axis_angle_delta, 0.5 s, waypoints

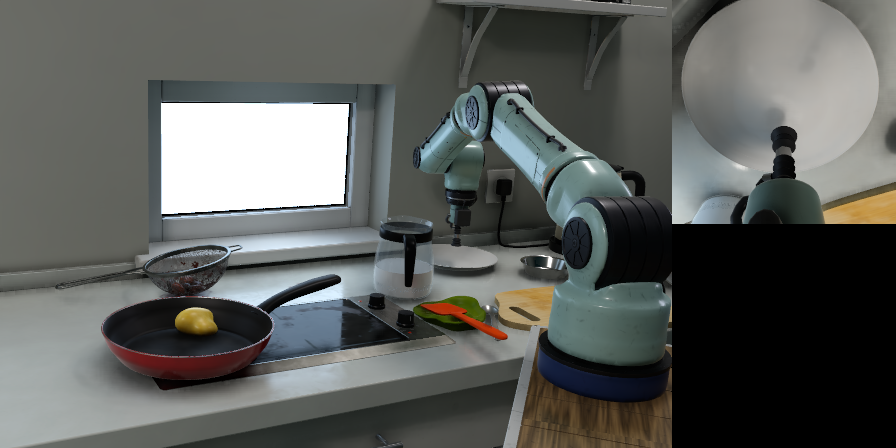R 569 -730 47, 0 0 -100, -91 -42 0, 0. Camera 318 1025 497, 29 -93 -23, -95 -30 5

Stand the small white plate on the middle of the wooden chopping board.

position: 0.4 -0.9 -4.0; rotation: -0.80 -0.60 -0.03 0.3
